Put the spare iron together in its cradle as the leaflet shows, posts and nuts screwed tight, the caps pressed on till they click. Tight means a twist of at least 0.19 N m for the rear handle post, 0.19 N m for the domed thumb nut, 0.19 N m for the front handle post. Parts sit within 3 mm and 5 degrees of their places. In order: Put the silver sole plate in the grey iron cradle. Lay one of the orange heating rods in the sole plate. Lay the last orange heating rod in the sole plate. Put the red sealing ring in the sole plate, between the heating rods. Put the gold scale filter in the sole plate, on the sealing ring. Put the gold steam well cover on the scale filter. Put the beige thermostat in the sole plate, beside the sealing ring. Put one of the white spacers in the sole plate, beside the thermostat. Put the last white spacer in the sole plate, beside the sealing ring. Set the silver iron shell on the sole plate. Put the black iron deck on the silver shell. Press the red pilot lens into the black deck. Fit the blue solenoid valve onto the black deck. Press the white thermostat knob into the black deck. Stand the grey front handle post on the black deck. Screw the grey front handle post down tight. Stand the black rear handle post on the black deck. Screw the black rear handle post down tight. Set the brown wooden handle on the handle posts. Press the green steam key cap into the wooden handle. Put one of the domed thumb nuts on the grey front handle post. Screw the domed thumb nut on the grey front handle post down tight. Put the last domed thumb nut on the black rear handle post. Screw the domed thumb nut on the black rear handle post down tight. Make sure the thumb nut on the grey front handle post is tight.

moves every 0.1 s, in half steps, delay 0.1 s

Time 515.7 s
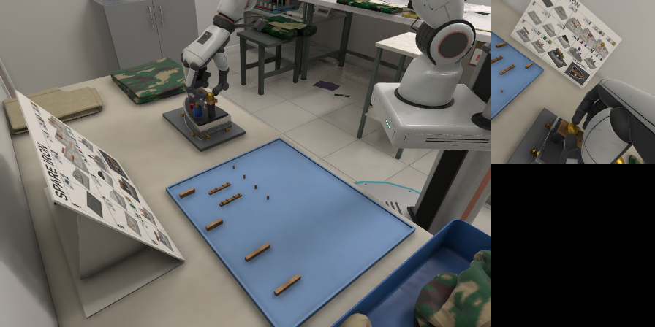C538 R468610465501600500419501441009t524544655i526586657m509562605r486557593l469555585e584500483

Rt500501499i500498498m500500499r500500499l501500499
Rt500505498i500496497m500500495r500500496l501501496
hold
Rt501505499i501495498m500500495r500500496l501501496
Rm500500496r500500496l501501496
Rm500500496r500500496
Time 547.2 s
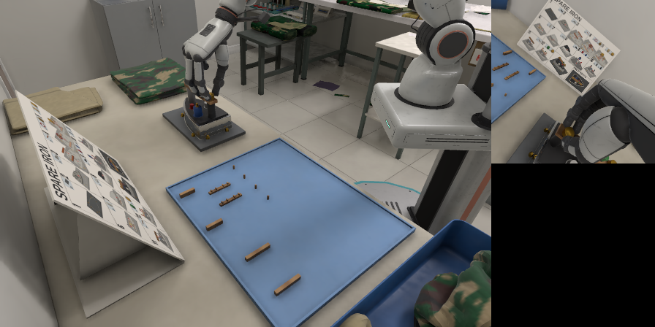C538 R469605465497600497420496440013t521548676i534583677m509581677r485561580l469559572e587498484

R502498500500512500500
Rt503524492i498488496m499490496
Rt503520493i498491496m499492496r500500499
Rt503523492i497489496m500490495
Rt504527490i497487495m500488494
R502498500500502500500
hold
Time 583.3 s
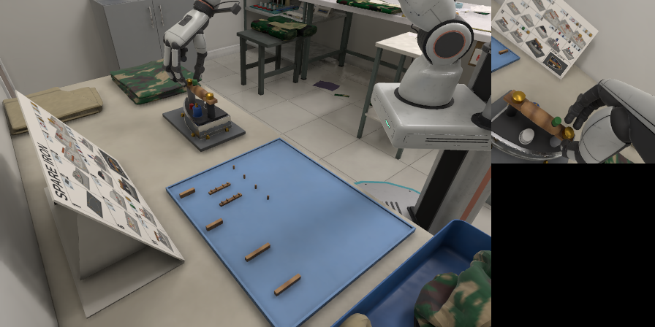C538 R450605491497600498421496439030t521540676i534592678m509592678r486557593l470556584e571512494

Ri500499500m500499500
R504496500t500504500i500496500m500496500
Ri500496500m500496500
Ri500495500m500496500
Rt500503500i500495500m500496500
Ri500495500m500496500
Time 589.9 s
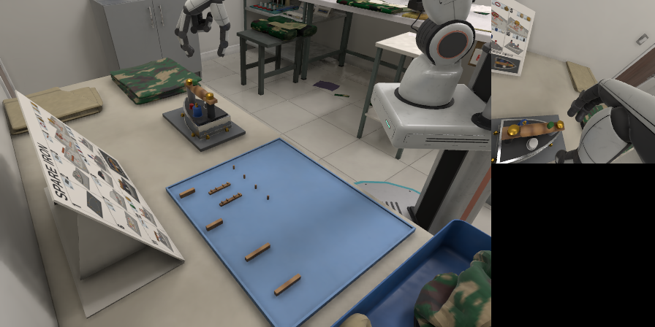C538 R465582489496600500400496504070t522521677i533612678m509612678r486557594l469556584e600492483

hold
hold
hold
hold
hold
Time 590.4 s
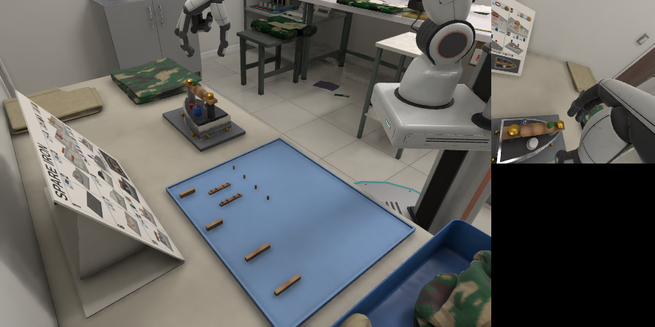C538 R465582489496600500400496504070t522521677i533612678m509612678r486557594l469556584e600492483

hold
hold
hold
hold
hold
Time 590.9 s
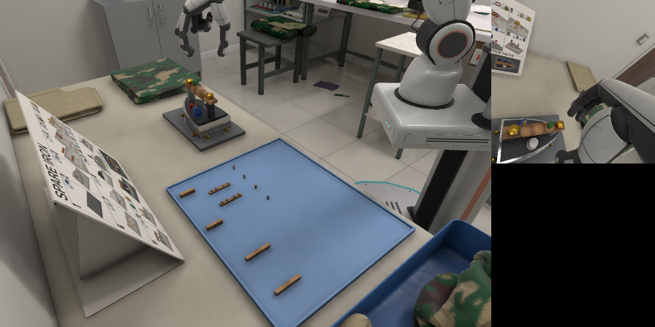C538 R465582489496600500400496504070t522521677i533612678m509612678r486557594l469556584e600492483

done
